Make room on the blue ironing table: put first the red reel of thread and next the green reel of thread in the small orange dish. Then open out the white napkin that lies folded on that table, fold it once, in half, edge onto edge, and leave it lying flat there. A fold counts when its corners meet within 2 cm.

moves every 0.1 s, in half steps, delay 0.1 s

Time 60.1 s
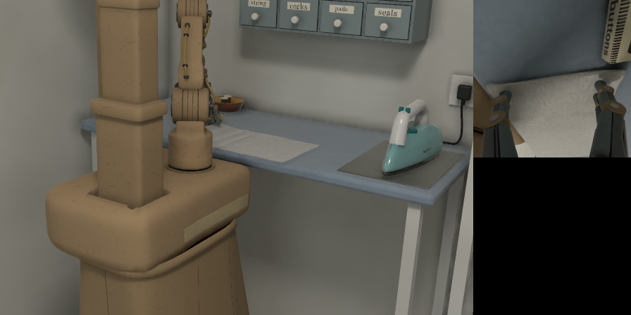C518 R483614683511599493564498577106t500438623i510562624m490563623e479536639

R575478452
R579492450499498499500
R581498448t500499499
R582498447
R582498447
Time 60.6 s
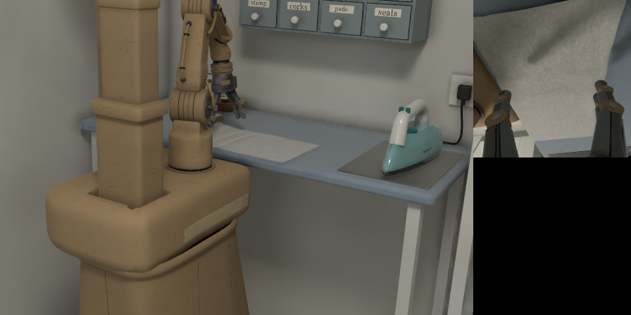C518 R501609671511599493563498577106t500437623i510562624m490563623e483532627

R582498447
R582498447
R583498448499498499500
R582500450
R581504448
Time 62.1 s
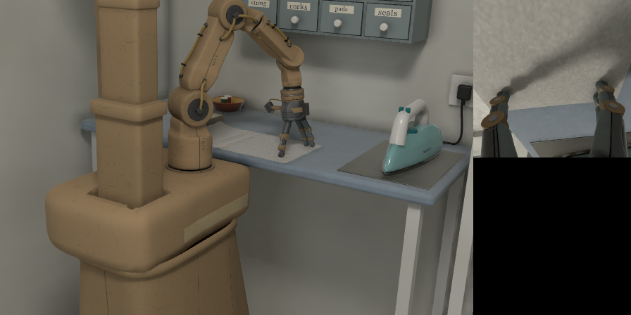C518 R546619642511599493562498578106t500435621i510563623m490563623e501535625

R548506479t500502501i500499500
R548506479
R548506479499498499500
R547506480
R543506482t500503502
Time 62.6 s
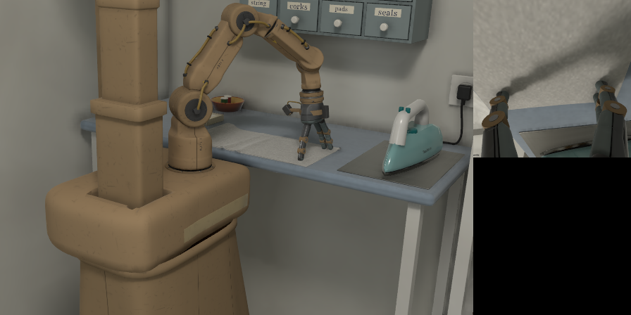C518 R558619636511599493561498579106t500435621i510563623m490563623e508538624

R536506484t500504502
R525506490
hold
Rt500504502
Rt500505502
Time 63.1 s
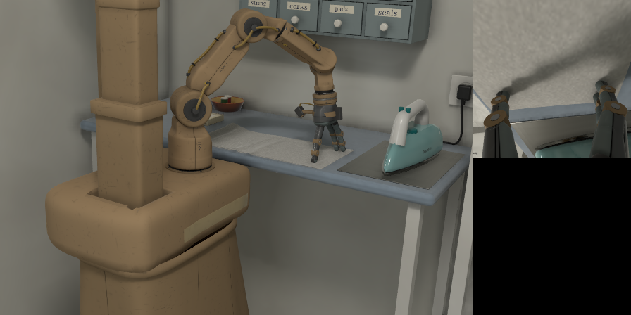C518 R565619633511599493561499579106t500435622i510563623m490563623e512541623

R507506498
R517506493
R528506487t500505502
R530506484
R527506484501498499500
R519506490
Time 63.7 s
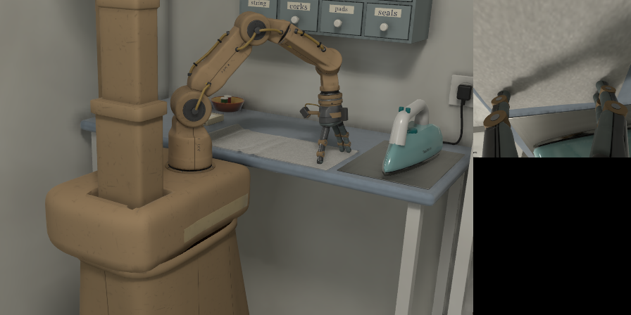C518 R568619631511599493561499579106t500436622i510563623m490563623e515543623

Rt500505502i500498501
hold
hold
R504484498500496500500t500507500i500493500m500494500
R503462497501494501500t500512500i500488500m500489500
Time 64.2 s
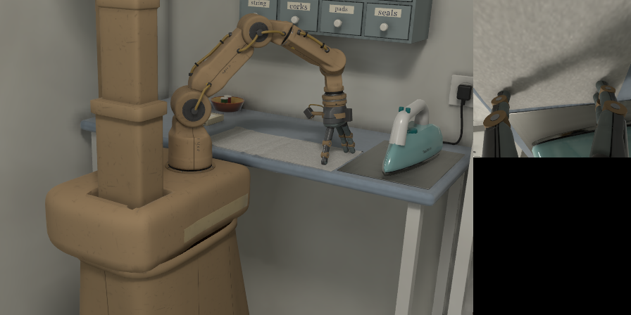C518 R570619630511599493561499580106t500437623i510563623m490563623e516544622

R498462490503484503500t500510499i500489500m500489500
R493476483502474504500t500509499i500489499m500490499
R490488481500470506500t500507500i500489500m500490500
R489496479500470506500t500506500i500489500m500489500
R490498481500470506500t500505500i500488500m500488500
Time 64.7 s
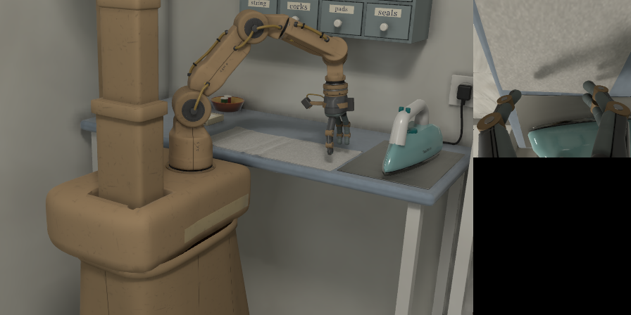C518 R568612626509600496543500590079t500452622i510545623m490547623e513541620

R490498481502470507500t500506500i500488500m500489500
R492498479502468507500t500507500i500488500m500489500
R492498479500468506500t500508500i500488500m500488500
R490496481502470504500t500508500i500488500m500488500
R490496481503470505500t500508500i500489500m500488500
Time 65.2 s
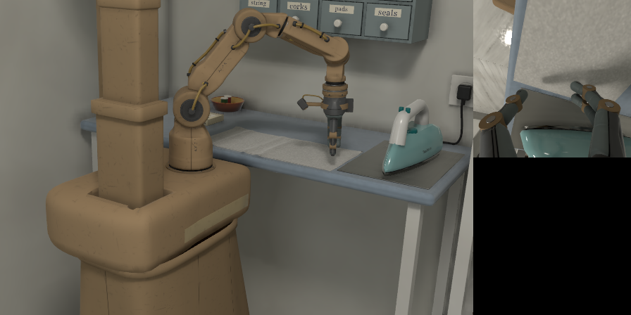C518 R566611620504600500515500599054t500461623i510529623m490530623e512540616

R490498481503470505500t500508500i500495500m500494500
R490498481502470504500t500510500i500496500m500494500
R490498481502470504500t500512500
R492500479503470503500t500506499i500494499m500494499
R492510476503478503500t500517494i500485495m500485495
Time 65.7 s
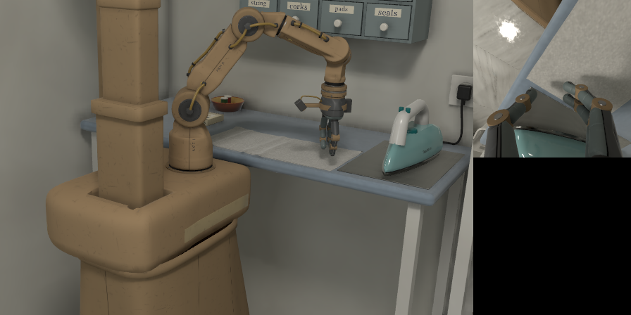C518 R562610615500600504487496599031t500474623i510520623m490520623e511539613

R492518476500488503500t500504500i500499500m500500499
R495514485499494501500t500509498i500496499m500496499
R500506494500498500500t500496502i500508502m500507502
hold
hold
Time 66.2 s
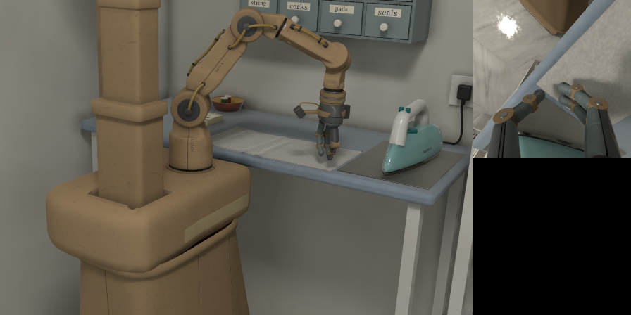C518 R561613610499600505478495597018t500483621i510516622m490516622e511539611

Rt500498501
hold
R500500503
hold
R500502503
hold
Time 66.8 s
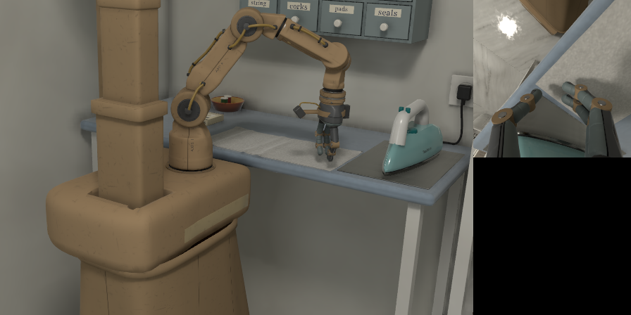C518 R561613611499600505478495597025t500479622i510520623m490519623e511539611

R501500501
hold
R501510501497500500500
R501526501496500499500
R501532501496500499500
R501526501496500499500
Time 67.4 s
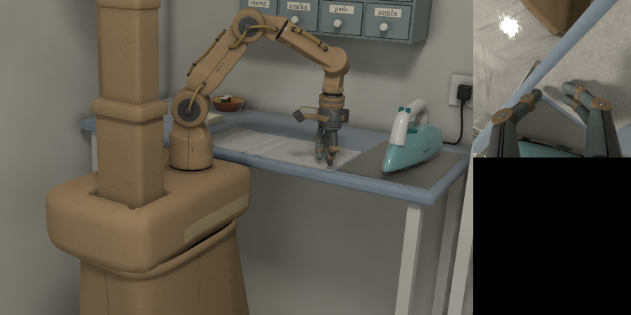C518 R561617611499600503478497597025t500479622i510520623m490519623e512540612

R500514500
R500506500
hold
Rm500501500
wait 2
R501502501497500500500t500499500i500500501m500501501
R501502501496500499500
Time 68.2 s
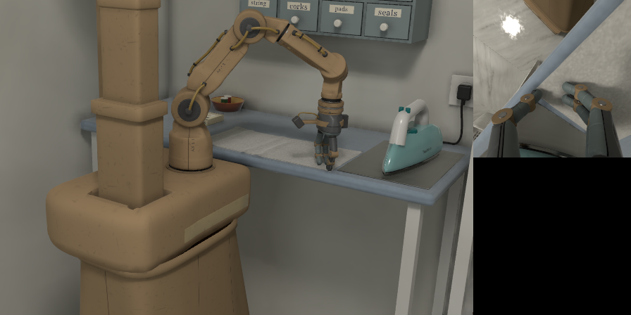C518 R561619611500600501478499598025t500480622i510520623m490519623e513540612

hold
hold
R501504501t500503500i500497500m500498500
Rt500505500i500495500m500495500
hold
Rt500505500i500495500m500495500
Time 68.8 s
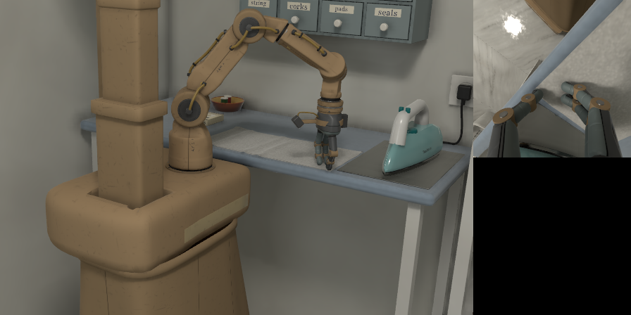C518 R561619611500600500478500598021t500482622i510518623m490517623e512540613

Rt500502499i500498499m500498499
Rt500506498i500495499m500495499
Rt500509497i500492498m500493498
Ri500493498
hold
Rt500503499i500496499m500496499
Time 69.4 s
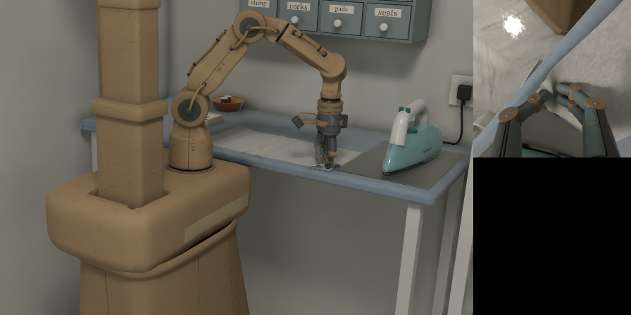C518 R561619611500600500478501598005t500491620i510511622m490510622e512540613

Rt500500501i500499500m500498500
Rt500498501i500501501m500500501
Rt500497502
Ri500502501
Rt500497501m500502501
Rt500498501i500501501
Rt500500501m500500501
Rt500504499i500497500m500498500
Rt500507498i500495499m500496499
Rt500507497m500495498
Ri500495499
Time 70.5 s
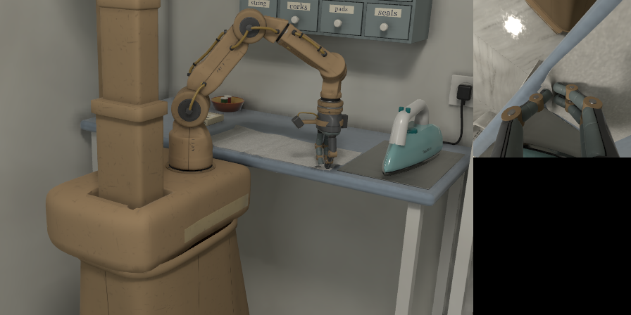C518 R561619611500600499478501598000t500493621i510508622m490508622e512540613

Rt500504498m500495499
hold
Rt500505498
hold
R501498501i500496498m500495498
R504482504
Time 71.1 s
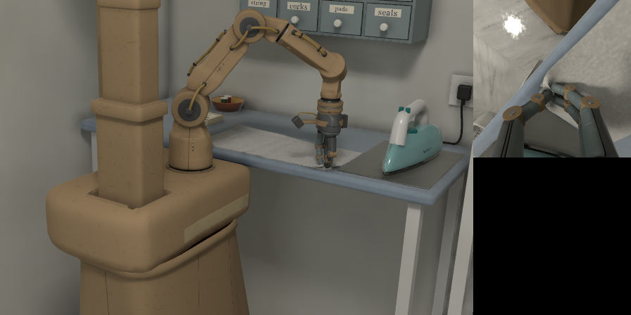C518 R561619611500600499478501598000t500494620i510506622m490506622e512540613

R509466511
R516462525
R520468531
R514484520
hold
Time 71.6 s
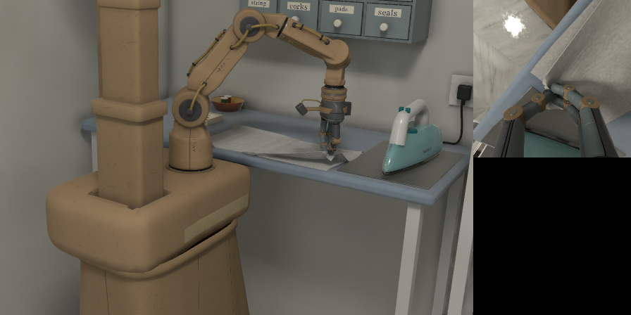C518 R563612615500600499478501598000t500495620i510505622m490505622e512540614

R501500501
hold
R505498507500504500500
R517490523500516500500
R528482544500528500500
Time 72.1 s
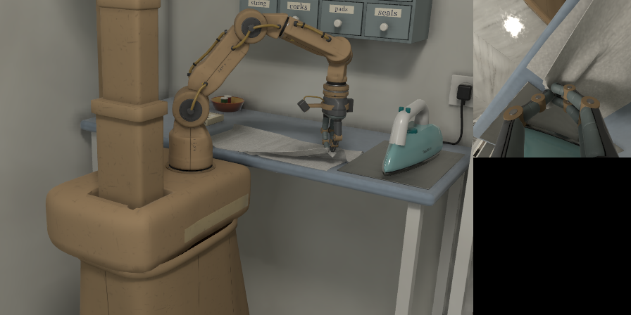C518 R565610617500600499481501598000t500495620i510505622m490505622e513540615

R538476560500538500500
R544472568503542497500
R545474572505544494500
R544478574508546488500
R544482571510548482500
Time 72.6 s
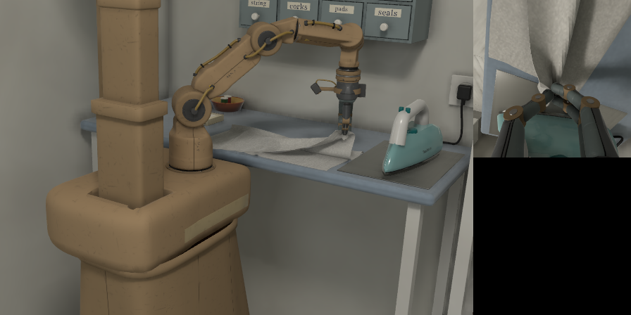C518 R575604634503600500518499598000t500495620i510505622m490505622e521548622

R544486571514546478500
R544492571518544476500
R542500570523544477500
R542510567526542477500
R542516564528540477500
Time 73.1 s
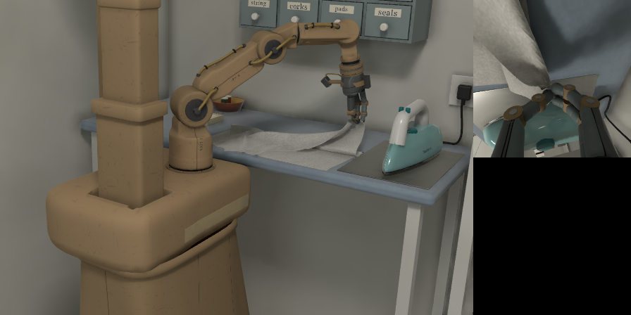C518 R587602654524597509555478581000t500495620i510505622m490505622e524554629

R541522563531538477500
R541526563533536478500
R541528566536536481500
R542530567539536484500
R542532567540536488500
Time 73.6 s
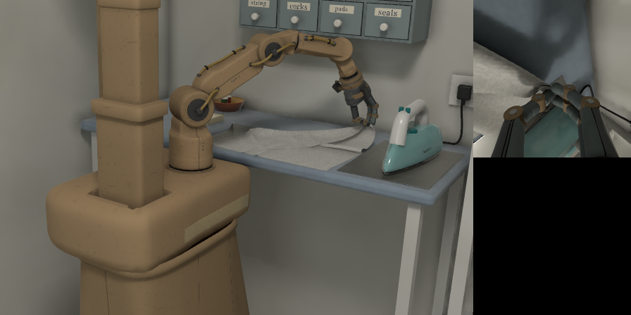C518 R598608672547585523572448546000t500495620i510505621m490505622e523556634

R542532564538534491500
R537528554534526492500
R528522541527518494500
R515512522515510498500
hold
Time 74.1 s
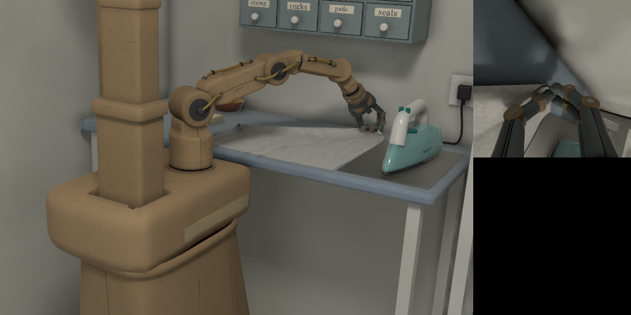C518 R607615686559574533575435511000t500495620i510505621m490505622e527569640

hold
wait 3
R501498499
hold
R501500499
hold
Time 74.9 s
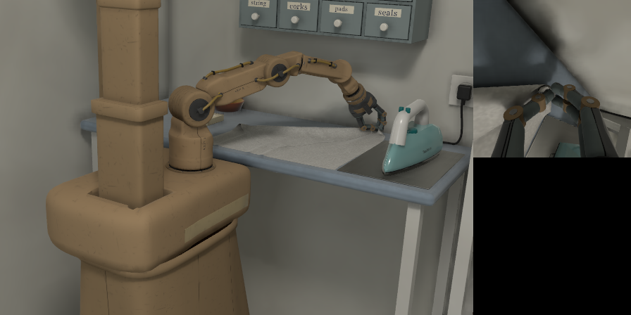C518 R607615686559573534575435510000t500495620i510505621m490505622e527570641

hold
Ri500497499
Rt500499500i500501500m500501500
Rt500491501i500509501m500509501
Rt500486502i500513501m500513501
Rt500487502m500512501
Ri500508501m500508501
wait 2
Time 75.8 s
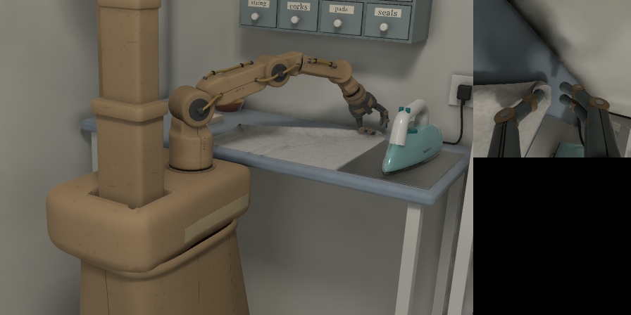C518 R607615686559573534575435510020t500482622i510517623m490517623e527570640

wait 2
R500486497
R498472496
R497466495
R496468496
R499480499
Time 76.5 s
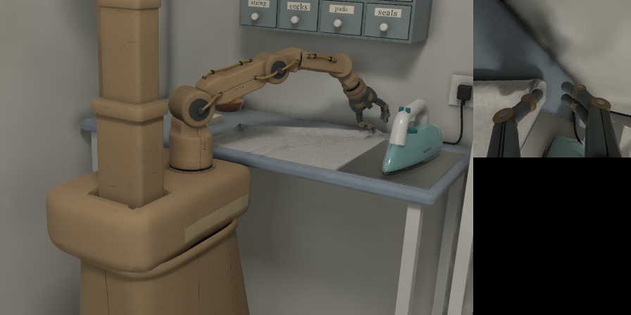C518 R607610685559573534575435510023t500481622i510519623m490518623e527567640

hold
hold
hold
R478500489493496505500t500499500i500501500m500501500
R453500477484488509500
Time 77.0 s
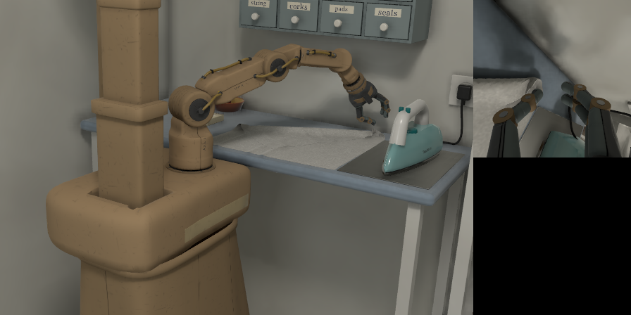C518 R606608685559573534575435510023t500481622i510519623m490518623e526566640

R430498467475482516500
R415498460470478519500m500501500
R405498453469474523500
R398498452469470526500
R398500452469468526500
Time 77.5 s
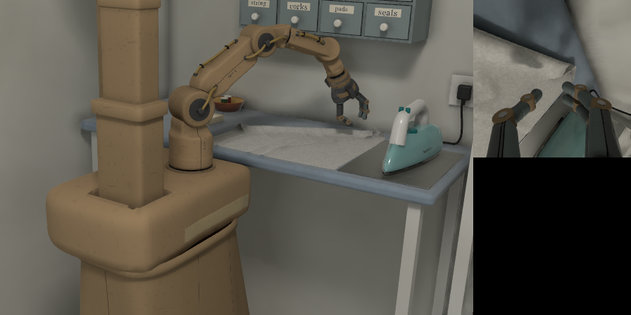C518 R587607676543587525579451536025t500480622i510520623m490519623e517549635

R398500452470466527500
R398500455472462526500
R397500457473456524500
R395500458477448523500
R396502461480442520500
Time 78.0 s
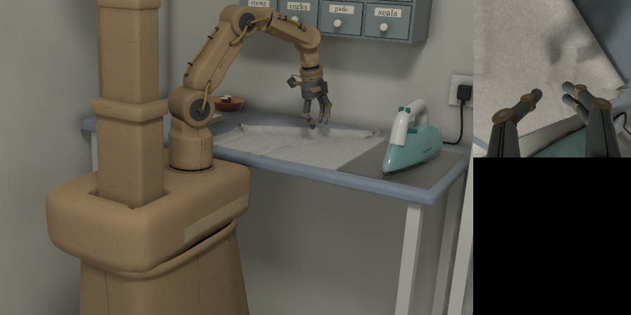C518 R558607663517598511568480571025t500480622i510520623m490520623e505538629

R401506463484446518500
R412514467488454516500
R436524475492470512500
R461528484
R481520491
